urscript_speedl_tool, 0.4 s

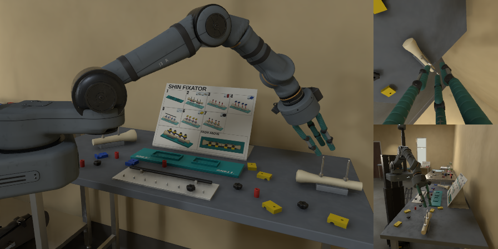R 425 281 830, 62 77 18, 13 -32 94, 32. Base. Camera 1273, 1 26 97, 100 -2 0

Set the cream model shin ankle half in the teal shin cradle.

speedl(in_tool([0.018, -0.007, 0.031, -0.01, -0.02, 0.00]), a=5)
rq_move(192)
set_base([0.000, 0.000, 0.000])
